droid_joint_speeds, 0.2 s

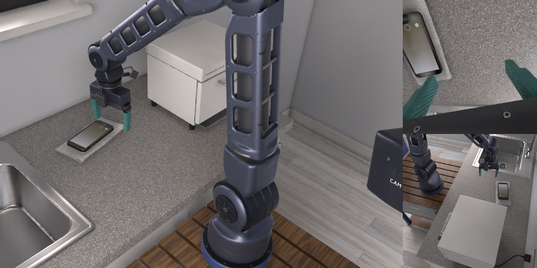R joints 6 2 14 130 -1 48 85, 605 -23 155, 1 0 -100, -98 -22 -1, 100. Camera -256 597 934, 50 -61 -61, -74 -67 7

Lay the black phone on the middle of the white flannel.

[-0.01, -0.19, 0.00, 0.11, 0.06, 0.08, -0.03, 0.09]
